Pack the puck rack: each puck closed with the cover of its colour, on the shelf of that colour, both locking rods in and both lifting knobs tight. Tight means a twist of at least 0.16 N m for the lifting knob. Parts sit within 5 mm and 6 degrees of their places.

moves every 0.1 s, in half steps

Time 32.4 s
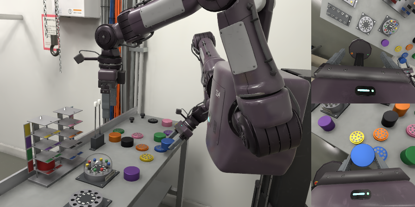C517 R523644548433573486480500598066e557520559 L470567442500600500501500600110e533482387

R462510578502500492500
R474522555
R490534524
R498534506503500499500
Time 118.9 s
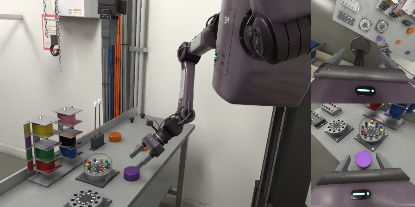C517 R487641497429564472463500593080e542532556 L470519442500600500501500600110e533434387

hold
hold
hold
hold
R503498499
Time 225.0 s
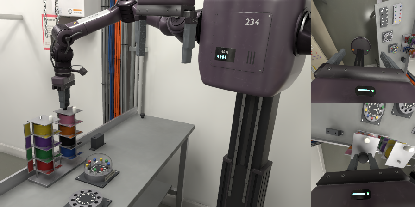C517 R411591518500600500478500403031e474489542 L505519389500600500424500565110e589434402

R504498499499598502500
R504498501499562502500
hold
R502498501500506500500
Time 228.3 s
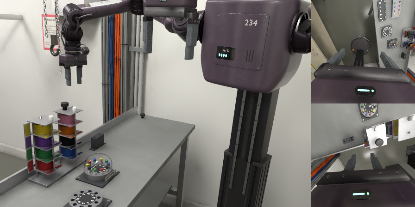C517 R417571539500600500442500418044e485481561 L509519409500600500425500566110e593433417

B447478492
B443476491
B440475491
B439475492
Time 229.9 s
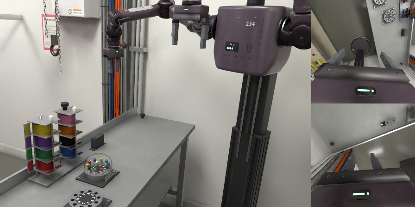C517 R446571618500600500437500422044e516482638 L529519481501600500430500571110e614434488

hold
hold
hold
hold
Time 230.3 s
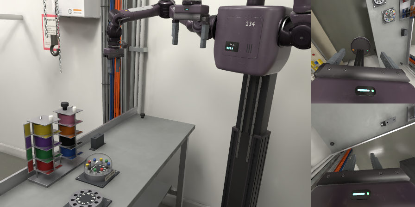C517 R446571619500600500437500422044e516481638 L530519482500600500430500571110e614434488

hold
hold
R516518516500476500512
R532540538500450500500
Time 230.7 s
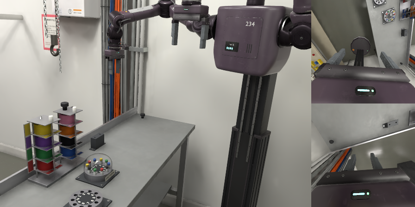C517 R448574621500600500447500415044e517481639 L529519482501600500430500571110e614434488

R541556554500430500500
R547564562500418500500
R548568564500414500500
R548570564499412502500
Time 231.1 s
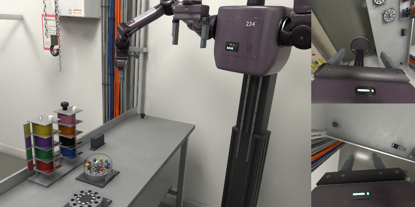C517 R457589635501600500507500400056e520476640 L530519482500600500430500571110e614434488

R547570562499412502500
R547568562501414503500
R547568562502414501500
R549570562500412500500
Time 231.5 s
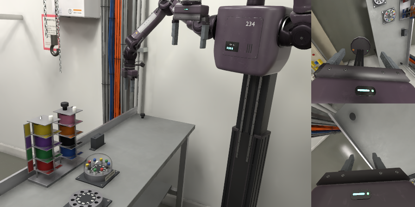C517 R467605648501600500567500426056e519477639 L529519482500600500430500571110e614434488

R549570562499412502500
R548570564499412502500
R546568564502412501500
R547570562502412501500
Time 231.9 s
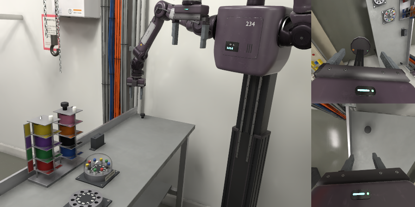C517 R477621663501600500599499485056e513485637 L529519482500600500430500571110e614434488

R547570562499414502500
R546566559499416502500
R540556551499428502500
R532542538499446502500
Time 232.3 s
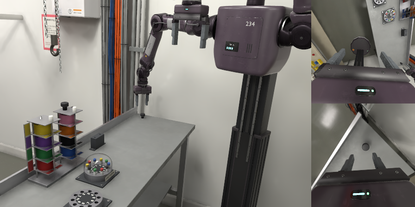C517 R486635675500600499591500542056e509500637 L529519482500600500430500571110e614434488

R517522520502470501500
R506506506502490501500
hold
hold
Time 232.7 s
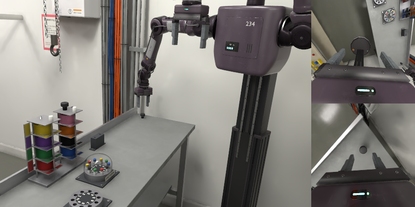C517 R487637677500600500587500550056e509504636 L529519482500600500430500571110e614434488

hold
hold
hold
hold
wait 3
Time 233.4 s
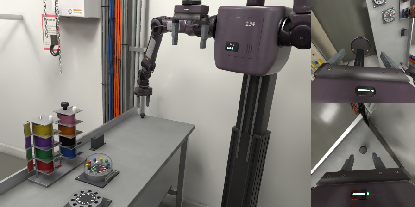C517 R487637677500600500587500550056e509504636 L529519482500600500430500571110e614434488

hold
R502498501
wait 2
R503518499
R504540499
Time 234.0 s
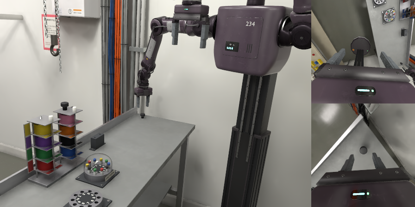C517 R487639677500600500587500550056e509506636 L530519482500600500430500571110e614434488

R504550499
R504550501
R503546499
R504538499
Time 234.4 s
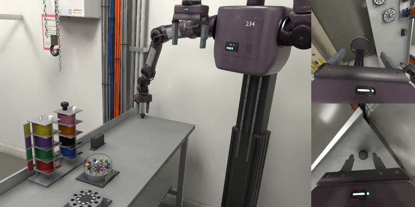C517 R487649677501600500587500550056e510518635 L529519482500600500430500571110e614434488

R502520501
hold
hold
R504498499501500503460
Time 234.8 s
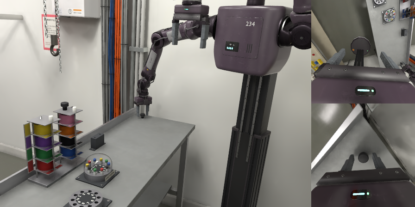C517 R487653677500600500587500549056e511522635 L529519482500600500430500571110e614434488

R504498499499500502460
R503498499500500500460
R502498501
hold
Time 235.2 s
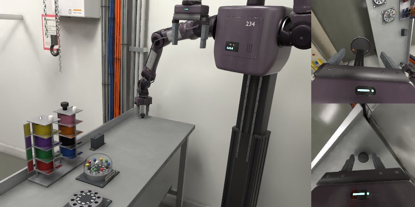C517 R487653677500600500587500549047e511522635 L529519482500600500430500571110e614434488

R503496499500500500460
R503498499500500500468
hold
hold
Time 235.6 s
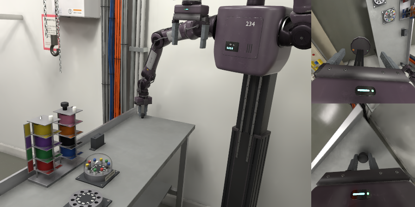C517 R487653677500600500587500549030e511522635 L529519482500600500430500571110e614434488

hold
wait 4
R503468499
R503436499
R502412501
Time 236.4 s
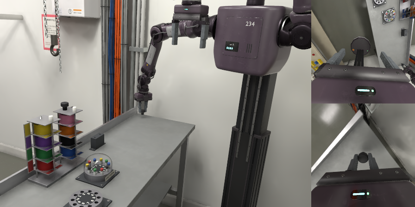C517 R487644677500600500587500549030e510514636 L529519482501600500430500571110e614434488

R509404497
R524406491
R542420482
R552454477
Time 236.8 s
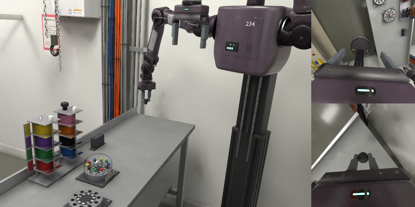C517 R493626674499600501587500549030e510492636 L530519482500600500430500571110e614434488

R552484477
R534498486
hold
hold
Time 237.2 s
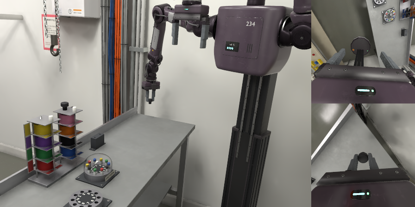C517 R498625672500600500587500549030e510488636 L529519482500600500430500571110e613434488

hold
R504498499
B503501500
B509504502
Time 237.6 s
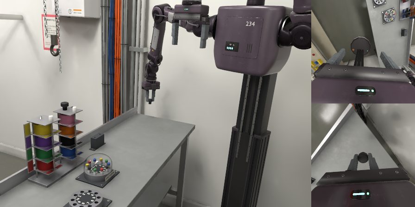C517 R498625671500600500587500549030e510488635 L529519482500600500430500571110e613434487

B516506503
B522508504
B528511505
B534514507
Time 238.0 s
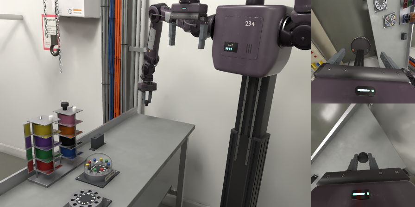C517 R492625659500600500586500551030e505488625 L526519470500600500429500570110e610434478

B539515508
B543517508
B547519509
B550520510
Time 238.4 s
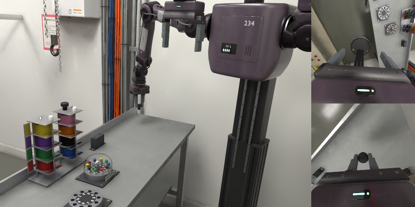C517 R481625636500600500585500553030e496488604 L520519448500600500427500568110e604434460

B553520510
B554521510
B555522511
B555522511
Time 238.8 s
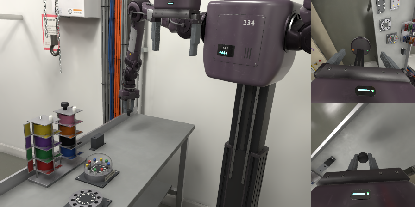C517 R468625608500600500583500556030e484488576 L513519421501600500424500566110e597434436

B555522511
B554521510
B552520510
B549519509
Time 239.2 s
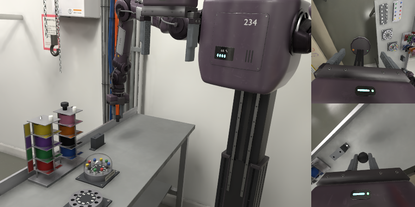C517 R457625583500600500581500558030e473488549 L508519397500600500423500563110e591434412

B545518509
B540516508
B536514507
B531512506
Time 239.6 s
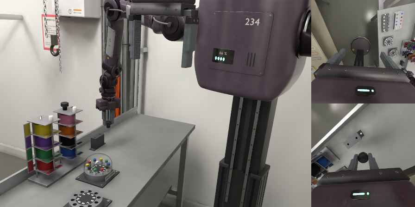C517 R448625559500600500580500560030e465488527 L503519375500600500421500561110e587434393

B525510505
B519508504
B513505502
B507503501
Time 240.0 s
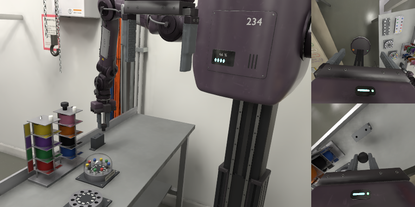C517 R445625550500600500579500561030e462488517 L502519366500600500420500561110e585434384

hold
hold
hold
hold
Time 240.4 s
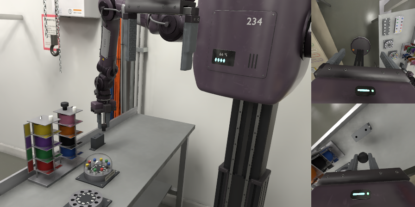C517 R445625550500600500579500561030e462488516 L502519367500600500420500561110e585434384

hold
hold
hold
hold
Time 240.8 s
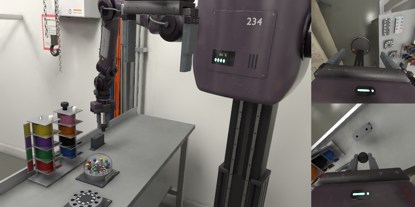C517 R445625550500600500579500561030e462488516 L502519366501600500420500560110e584434383

hold
R503496499500496500500
R501480484500474500500
R499464464500450500500
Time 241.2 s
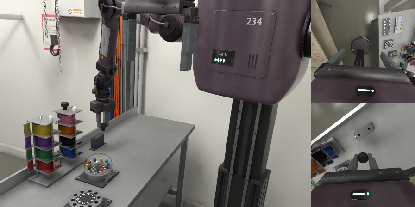C517 R445623547500600500570500571030e462486515 L502519367500600500420500560110e585434383

R498448449500428500500
R498440441500412500500
R497436438500406500500
R498436436498404499500
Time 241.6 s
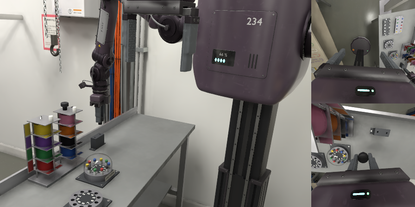C517 R444610534500600501511499599030e463472508 L502519366500600500420500560110e584434383

R498436436498404499500
R497438438498404499500
R492442441498404499500
R485448443500406500500
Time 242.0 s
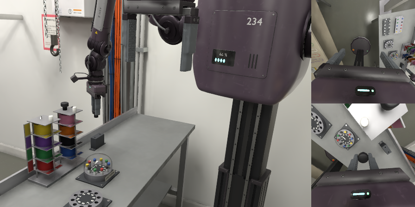C517 R442597520500600500441500581030e464459496 L502519366500600500420500560110e584434384

R478454444500406500500
R473460449500406500500
R465466453498404499500
R457472457498404499500e490498442
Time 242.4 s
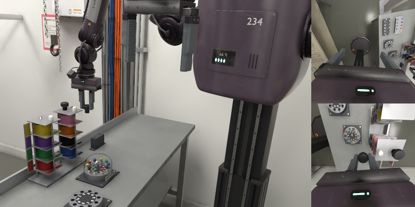C517 R434589509500600500402500521030e464453482 L502519366500600500420500560110e584434384

R450478458500406500500e491502457
R445484461500406500500e502498501
R440488464500406500500e504500533
R437492467499406502500e492512516
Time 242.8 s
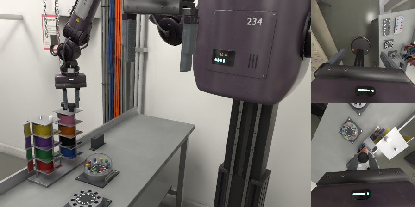C517 R423586501501600500409501459030e464453480 L502519366500600500420500560110e585434384

R433494467499404502500e477524482
R431496467500404500500
R432496465500406500500e468536451
R435496466499408502500e470540450
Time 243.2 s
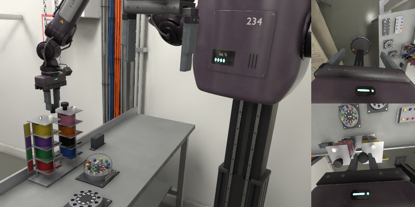C517 R405585493501600500468500405030e459458473 L502519366500600500420500560110e585434384

R445494474499422502500e473540453
R459494482499442502500e475544448
R480496491499466502500e483534463
hold
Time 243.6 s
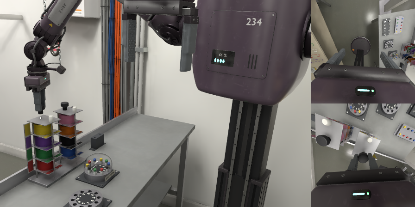C517 R397585489500600500505500400030e454466463 L502519366500600500420500560110e585434384

hold
hold
hold
R503498499
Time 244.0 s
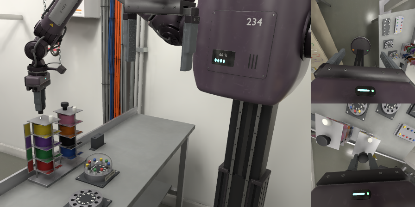C517 R398585489500600500504500400030e454466463 L502519366500600500420500560110e585434384

hold
hold
hold
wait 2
R504506499500498500500
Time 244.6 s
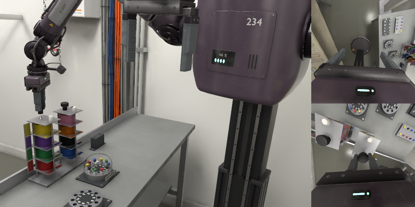C517 R398585489500600500504500400030e454466463 L502519366500600500420500560110e585434384

R505516497
R504520499
R504516501
hold
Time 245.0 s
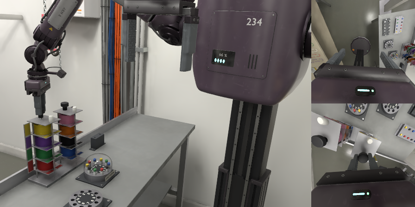C517 R398589489500600500505500400030e453469463 L502519366500600500420500560110e585434384

hold
hold
hold
R504500501500548500500
R504500501500596500500
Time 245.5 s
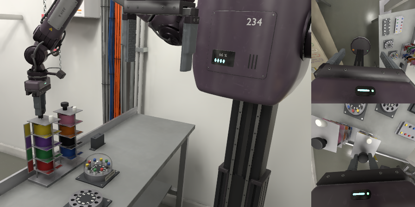C517 R398589489500600500501500400030e453468464 L502519366500600500420500560110e585434384

R504500501500612500500
R504500501500614500500
R506500502500614500500
R506500502500614500500
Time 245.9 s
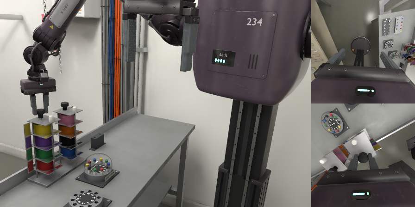C517 R397589488500600500418500442030e455465474 L502519366500600500420500560110e585434384

R506500502500614500500
R506500502500612500500
R506500502498612499500
R506500502498614499500
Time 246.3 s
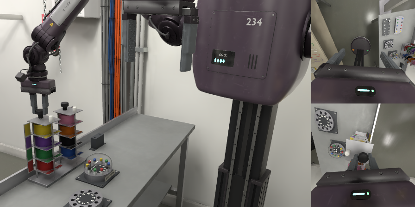C517 R397589488500600500401500514030e456464485 L502519366500600500420500560110e585434384

R506500502500614500500
R506500502500614500500
R506500502500614500500
R506500502500612500500e500524534
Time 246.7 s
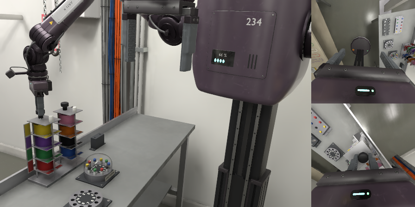C517 R397589489500600500456500590030e458468495 L502519366500600500420500560110e585434384

R506500502500612500500
R506500502500614500500
R506500502500614500500
R506500502500612500500
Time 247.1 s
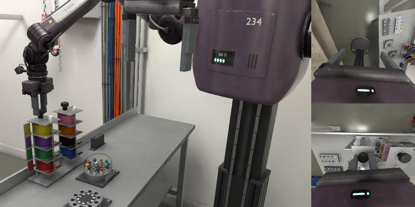C517 R397589489500600500540500592030e459473503 L502519366500600500420500560110e585434384

R506500500500612500500
R506500500500614500500
R506500500500614500500
R506500500500614500500e499532516
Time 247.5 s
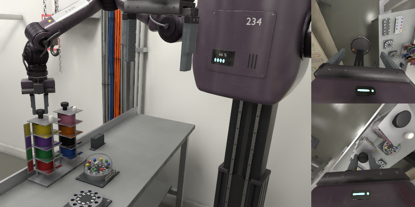C517 R397589489500600501592500540030e460480509 L502519366500600500420500561110e585434384

R504500499500612500500
R504500499500612500500
R504500499499614502500
R504500501499614502500
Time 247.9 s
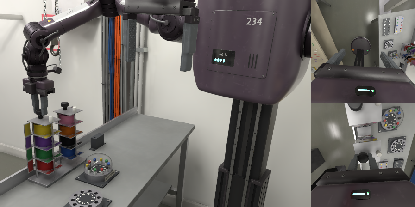C517 R397589489500600501585500447030e460485513 L502519366500600500420500560110e585434383

R502500501499614502500
R502500501499612502500
R502500501499612502500
R502500501500614500500
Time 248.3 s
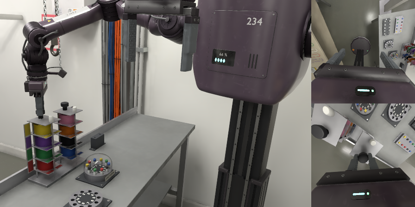C517 R398589489501600500515500401030e461489515 L502519366500600500420500560110e585434383

R502500501500614500500
R502500501501606503500
R502500501501564503500
R501500503500522500500
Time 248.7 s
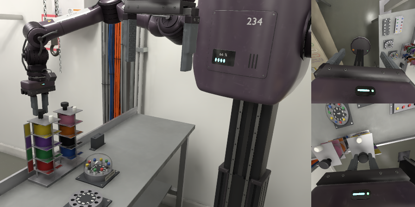C517 R398589488500600500447500415030e461491515 L502519366500600500420500560110e585434384

hold
hold
R501500503502500501510
hold
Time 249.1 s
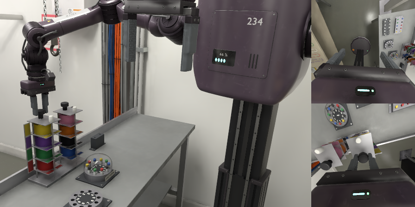C517 R398590488501600500445500417030e461491515 L502519366500600500420500560110e585434384

hold
R504500501
R504498501499490502500
R506496502499450502500
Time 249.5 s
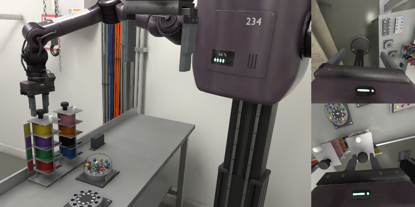C517 R397590489500600500452500412040e461491515 L502519366501600500420500560110e585434384

R508496502500408500500
R506496502500390500500
R502498501500386500500
R502498501500386500500
